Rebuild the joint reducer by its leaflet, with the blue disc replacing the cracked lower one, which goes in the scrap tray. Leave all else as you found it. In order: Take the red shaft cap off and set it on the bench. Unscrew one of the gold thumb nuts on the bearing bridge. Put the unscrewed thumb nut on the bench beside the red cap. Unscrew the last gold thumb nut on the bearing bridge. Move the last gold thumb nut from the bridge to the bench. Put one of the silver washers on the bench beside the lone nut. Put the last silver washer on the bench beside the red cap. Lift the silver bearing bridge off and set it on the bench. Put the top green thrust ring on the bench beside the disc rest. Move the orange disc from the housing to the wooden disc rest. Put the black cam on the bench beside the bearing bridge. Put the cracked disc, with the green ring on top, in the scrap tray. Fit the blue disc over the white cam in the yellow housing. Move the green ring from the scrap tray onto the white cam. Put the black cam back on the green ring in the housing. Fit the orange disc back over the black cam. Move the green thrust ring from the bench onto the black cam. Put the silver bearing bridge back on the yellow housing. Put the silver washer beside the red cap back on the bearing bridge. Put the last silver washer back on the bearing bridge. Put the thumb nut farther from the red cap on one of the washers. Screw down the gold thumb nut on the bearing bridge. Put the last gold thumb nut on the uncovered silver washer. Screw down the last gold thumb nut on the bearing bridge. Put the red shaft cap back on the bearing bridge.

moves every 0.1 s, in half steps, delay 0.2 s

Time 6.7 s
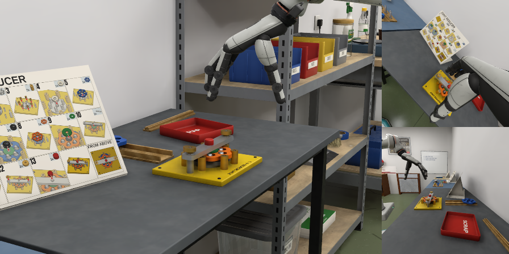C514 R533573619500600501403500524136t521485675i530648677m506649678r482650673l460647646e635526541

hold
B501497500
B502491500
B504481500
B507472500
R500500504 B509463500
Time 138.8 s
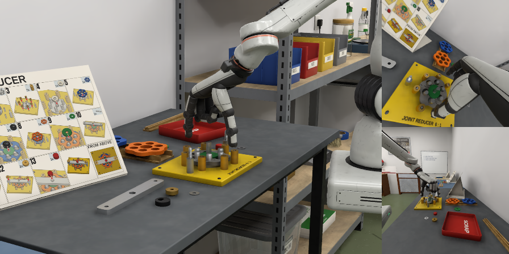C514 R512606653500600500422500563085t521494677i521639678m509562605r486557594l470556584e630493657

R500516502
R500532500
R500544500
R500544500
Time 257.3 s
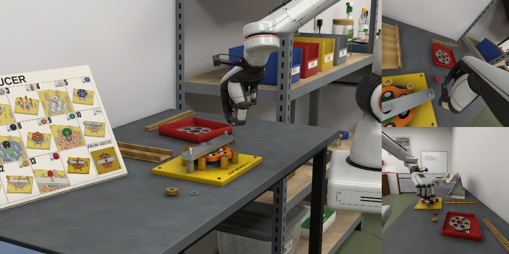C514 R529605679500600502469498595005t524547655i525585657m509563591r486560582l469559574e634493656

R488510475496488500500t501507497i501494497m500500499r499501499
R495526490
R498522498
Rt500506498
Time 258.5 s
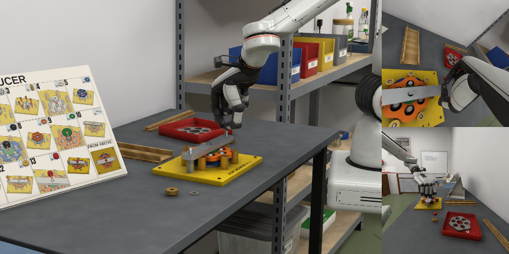C514 R524606671500600500457500590005t525548655i525585657m509563593r485560583l470558575e633493657

R502502502
R506504502500498500500t500503499m500500501r500500501l500500501
R506506502
R504508502
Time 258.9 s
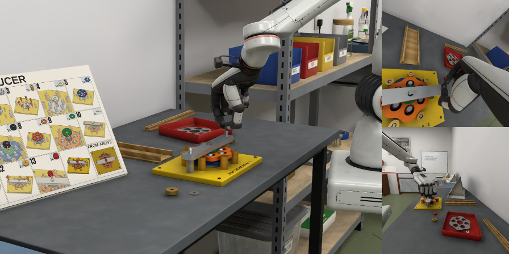C514 R524607671500600500457500590005t525548655i525585657m509562594r486560583l470558575e633493657

R500510502
R500508500
R502508500
R502508502
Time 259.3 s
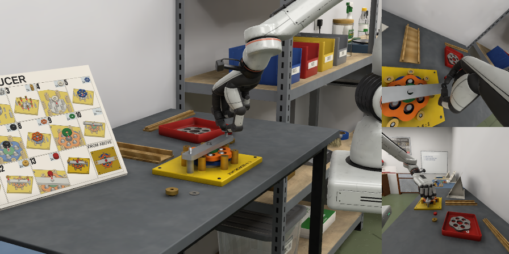C514 R525609671500600500456500590004t525548655i525584657m509562594r486560584l469558576e633493657

R500508502
R500508500t500503499i501497498m500500499r500500499l501500499
R502508500
R502508502i501496498r500500498l501501499
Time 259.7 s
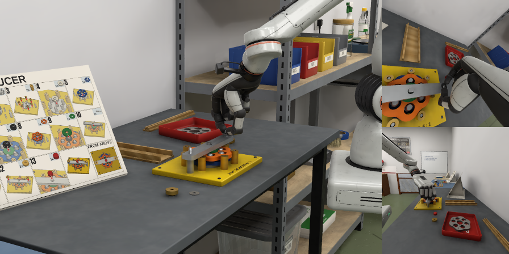C514 R525611671500600500456500590004t525548655i525584657m509562594r486560584l469558576e632493657

R500506502t500504499m500501499
Rr500501499l500501499
hold
hold
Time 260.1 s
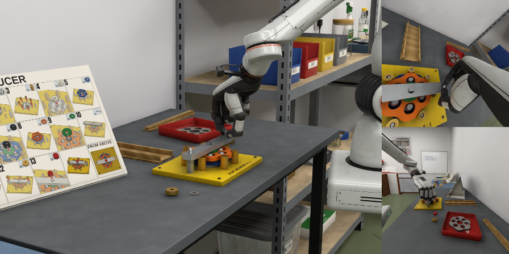C514 R525612671500600500456500590005t524548655i526584656m509563593r486560583l469558575e631493656

R500500500t500502499i500498499
R500498500t501500500i500499500
Rt500499500i500501500
Rt500498500i500502500
Rt500497500i500503500
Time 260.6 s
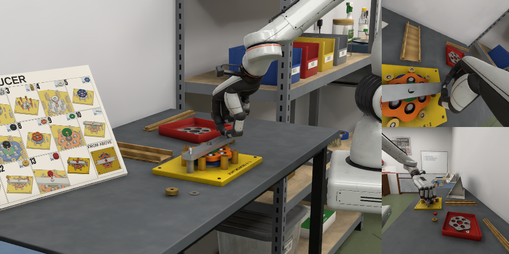C514 R525612671500600500456500590005t525547655i526584656m509563593r486560582l469559574e631493656

Ri500503500m500499503r500499502l500499502
R502496502m500499507r500500504
R500478500t500498499i499503500m500500508r500498508l501497505
R500462494m500500508l501498505
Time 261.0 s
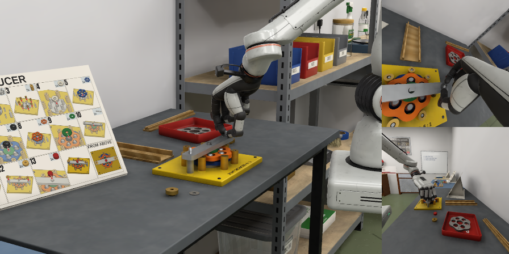C514 R525612671500600500456500590009t525545655i526587656m509563595r486560584l469558576e631493656

R492464473t500499500r500498505l501500502
R486478447r500500503l501500502
R476492422502500498500m499500502r500500503l500500502
R473498406r500500502l501499503
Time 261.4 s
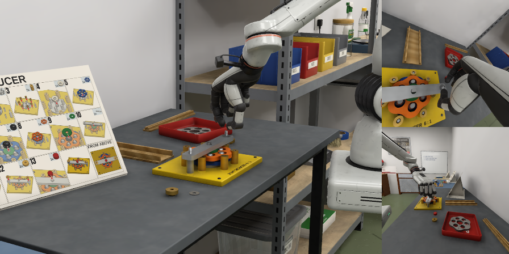C514 R524605667499600500456500590012t524543654i525590656m509562604r486557591l469556580e633493657

R470500396500500500500l500500503
R470500394
R470502394498498500500l500500501
R470502394
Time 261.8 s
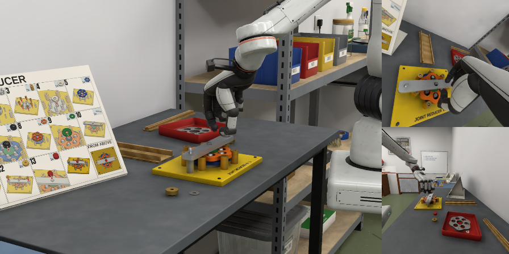C514 R518604646499600502457498590012t524543655i525590656m509562605r486558594l470556584e623493654

R470506394498500500500
R472512396
R473524400498498500500
R473532404
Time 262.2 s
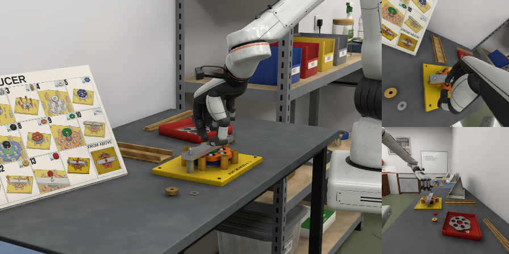C514 R511605623499600503457497590012t524543655i525590656m509562605r486558594l469555584e609495645

R478536419
R483534437
R489538463
R495538484
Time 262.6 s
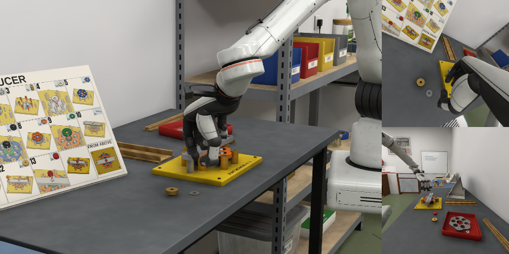C514 R505612604499600503456497590012t525543655i525590656m509562605r486558594l469555584e597500633

R500526496
hold
hold
R502498502500500500500
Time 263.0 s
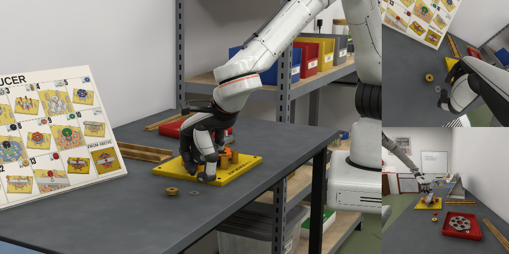C514 R504619600499600502456498590012t525543655i525590656m509562605r486558594l469555584e593503628

hold
hold
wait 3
R498510500
R494524500500500502500
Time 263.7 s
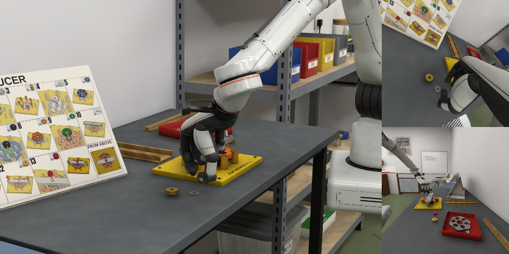C514 R504619600499600502456498590012t525543655i525590656m509562605r486558594l469555584e593503628

R492536501
R496536500
R498528500
R500518502
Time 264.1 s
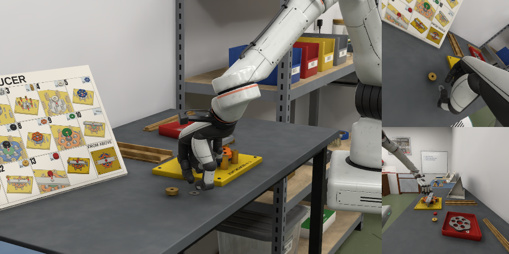C514 R503625600499600503456497590012t525543655i525590656m509562605r486558594l469555584e590505626

hold
hold
R502500502
hold
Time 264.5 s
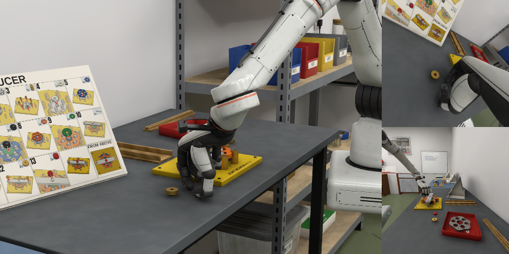C514 R503628600499600503456497590012t525543655i525590656m509562605r486558594l469555584e589506625

Rt500502500i500498500
Rt500504500i501496500
Rt500504500
Rt500503500i500495500
Rt500502500i500496500
Rt500502500i500496500
Rt500499500i500499500
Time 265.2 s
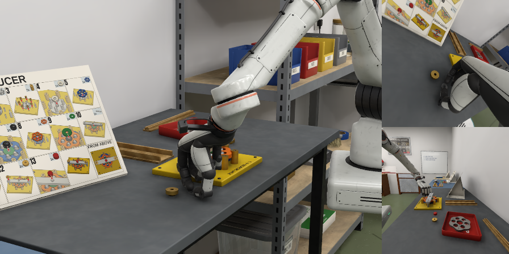C514 R503628600499600502456497590006t525547654i526586656m508562605r486558594l469555584e589506625

Rt500501499i500497499m500500498r500500498l501500499
Rt500504498i500495498m500500495r500500496l501501496
Ri501495498r500500496
Rt500506498i501494498m500500495r500500496l501501496
Rm500500496r500500496l501501497
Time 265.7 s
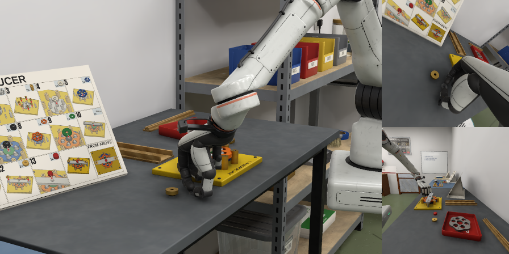C514 R503628600499600503456497590005t525547655i525585656m509562603r486557592l470556583e589506625

Rm500500496r500500496l501501497
Rm500500496r500501496l500501497
Rm500500496r500501496l500501497
Rm500500496r499501496l500501497
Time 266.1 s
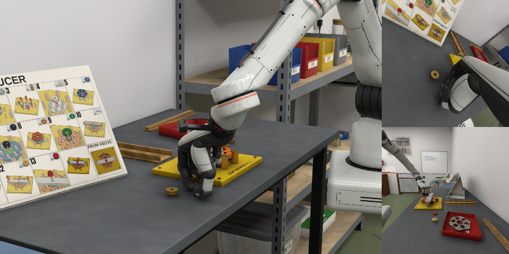C514 R503628600499600503456497590005t524547655i525585657m509562597r486557587l470557578e589506625

R502498500m500501496r499501496l500501497
R502496500
R502494502t501505498i501495498m500502498r500502498
R500490502t501503498i501497498m500501499
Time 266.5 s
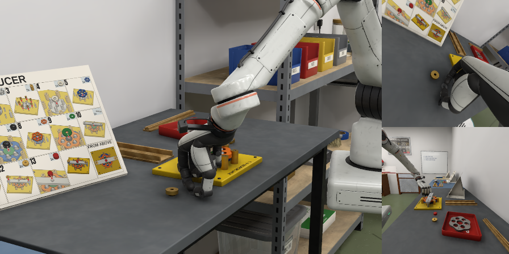C514 R503628600499600503456497590005t524547655i525585657m509562591r486559582l469559574e589506625

R500474504t500503499m500500502r500501501l501499501
R501458510i500497499m500499504r500500503l501499502
R498442528t500503499l501499503
R496436548498500498500m500499502r500499502
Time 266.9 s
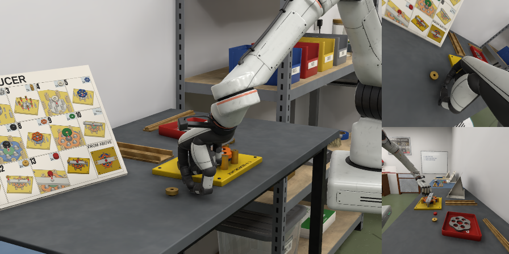C514 R503626600499600503456497590006t525547655i526585657m509564590r486560580l469559573e590506626

R495430563
R495430569t501504498i501496498
R493440573500502500500m500501499r499501498l500500499
R492456577500502500500t501505498i501495498m500501497r499501497l500501498
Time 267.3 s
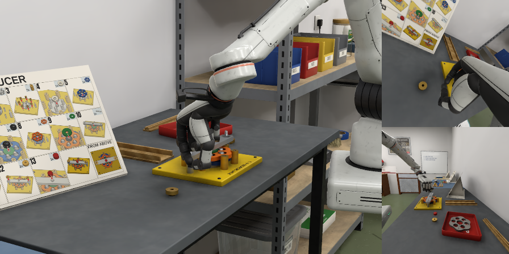C514 R502612609499600501456499590005t524547655i525585657m509562594r486559584l470558576e596500634

R493476569500500498500i501494497l500501498
R496490554t500506498m500501497r500501498l500501498
R498514530
R501526512500502502500r500501498
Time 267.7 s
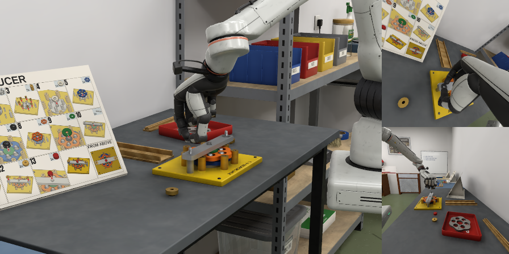C514 R500602624500600500456500590006t525547655i525585657m509563591r485560581l469559574e602496643

R502520502
R502504502
Rt501505498i501495498
Rt500503498i500497498m500500501r500500501
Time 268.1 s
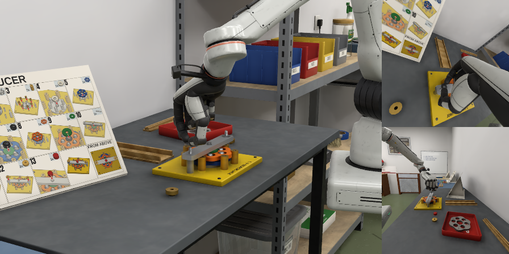C514 R500606628500600500457500590006t524547655i525584657m509564589r486561580l469559573e602497643

Rt500503499m500499503r500500502l501499502
Rm500499504r500499503l501499503
Rm500499503r500499503
hold
